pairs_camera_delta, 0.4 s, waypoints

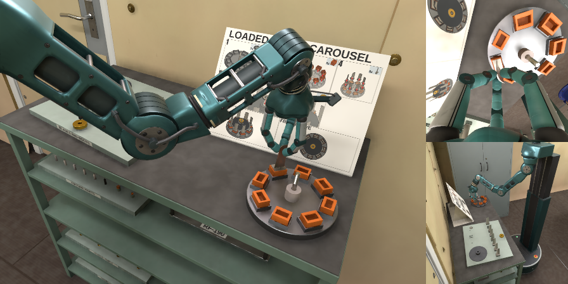R 156 10 706, -3 83 56, -49 48 -73, 6, tips 0 -9 152, 13 8 152, -8 5 152. Base. Camera 523, 4 -80 -59

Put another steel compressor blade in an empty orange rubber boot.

position x=-9 y=-23 z=-11 rotation rx=+0.1 ry=-0.2 rz=-0.2 grip=+25 thumb thumb_x=+0 thumb_y=-14 thumb_z=+0 index index_x=+8 index_y=+5 index_z=+0 middle middle_x=-12 middle_y=+7 middle_z=+0 | base forward=+0 left=+0 turn_left=+0.0
